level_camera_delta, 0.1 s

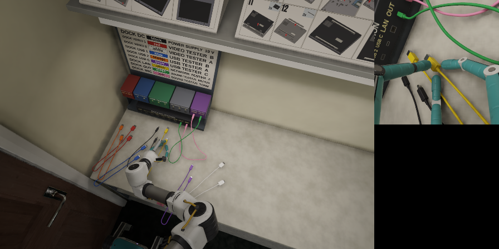R -119 1082 445, 32 61 72, -25 79 -56, 19, tips 0 -16 199, 14 7 200, -14 7 199. Base. Camera 1097, 1 88 47, 100 -1 0

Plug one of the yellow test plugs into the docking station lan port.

R500502500500500500501t500501500i499501500m501500500 B500500500
